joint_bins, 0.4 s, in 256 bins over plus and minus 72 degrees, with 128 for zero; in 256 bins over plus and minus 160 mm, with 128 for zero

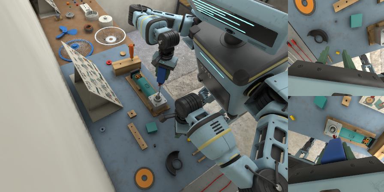R joints 120 38 -78 136 101 -96 58, 325 -124 224, 4 4 -100, 65 -76 0, 43. L joints 112 43 -83 127 -88 95 -124, 383 156 168, 0 0 -100, -47 -88 0, 42. Torso joints 422. Base. Camera 662 385 861, -25 -54 -81, -92 39 3

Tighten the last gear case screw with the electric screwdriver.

128 128 128 128 128 128 128 2 128 128 128 128 128 128 128 97 128 128 128 128
